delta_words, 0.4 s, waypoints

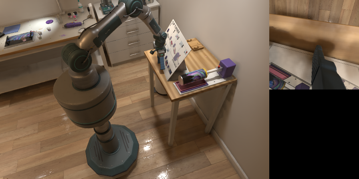R 113 974 1130, 0 100 0, -14 0 99, 88. Base. Camera 1843, -7 75 66, 100 10 0

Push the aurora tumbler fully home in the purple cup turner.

R right 11 up 1 away 3 ccw 2 B500500500
